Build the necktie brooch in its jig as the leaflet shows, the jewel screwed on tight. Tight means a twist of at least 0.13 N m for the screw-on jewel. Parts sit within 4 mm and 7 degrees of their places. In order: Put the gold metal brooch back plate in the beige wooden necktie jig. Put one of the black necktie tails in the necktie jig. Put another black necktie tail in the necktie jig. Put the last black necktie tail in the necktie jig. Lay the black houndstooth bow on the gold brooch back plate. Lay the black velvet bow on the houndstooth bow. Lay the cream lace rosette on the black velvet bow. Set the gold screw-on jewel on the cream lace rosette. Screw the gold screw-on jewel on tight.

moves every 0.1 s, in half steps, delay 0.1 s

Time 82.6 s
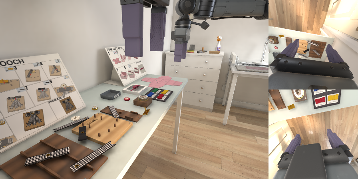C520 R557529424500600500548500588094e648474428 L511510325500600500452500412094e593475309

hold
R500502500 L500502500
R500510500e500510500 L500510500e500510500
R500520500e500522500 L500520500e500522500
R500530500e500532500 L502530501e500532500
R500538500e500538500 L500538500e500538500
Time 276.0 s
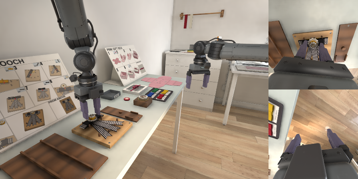C520 R593573452500600500599500517094e653518384 L462575382500600500571500571041e471454330

L499454490
L501458475500500500508
L504466461
L506472455501498498505
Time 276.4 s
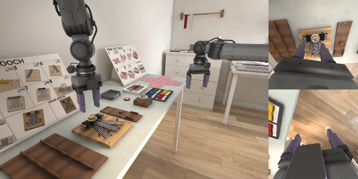C520 R593573452500600500599500517094e653518384 L462566377499600500571501571049e470441328

L503478451
L500480452500500500505
L499482453
L498486460
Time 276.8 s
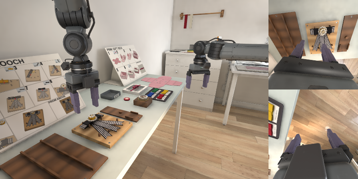C520 R593573452500600500599500517094e653518384 L462562367500600500570500571059e470429327

L501490470
L503492483
L502496492
hold
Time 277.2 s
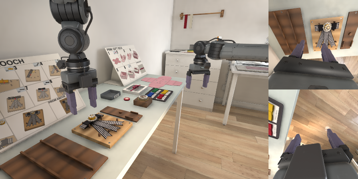C520 R593573452500600500599500517094e653518384 L462560362500600500570500571059e471424327

hold
hold
hold
hold
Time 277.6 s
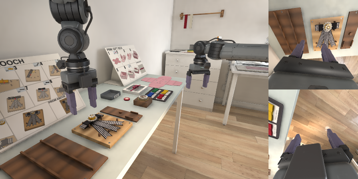C520 R593573452500600500599500517094e653518384 L462560362500600500570500571059e471424327

hold
hold
hold
hold
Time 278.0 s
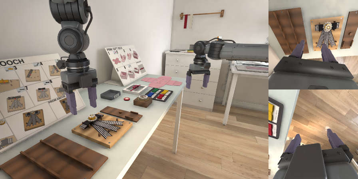C520 R593573452500600500599500517094e653518384 L462560362500600500570500571059e471424327

done
